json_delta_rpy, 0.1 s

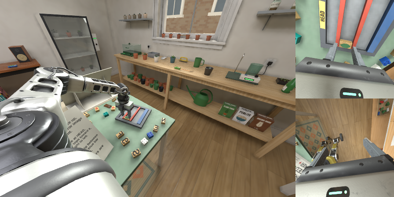R 312 -345 1241, 0 0 -100, 0 -100 0, 110. L 383 484 875, -1 0 -100, 27 -96 0, 45. Base. Head 40 36. Camera 107 56 1374, 62 52 -59, 64 -77 0

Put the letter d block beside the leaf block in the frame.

{"left": {"position": {"x": -9.7, "y": 8.6, "z": 6.8}, "rotation": {"roll": 0.0, "pitch": 0.0, "yaw": -5.1}}}
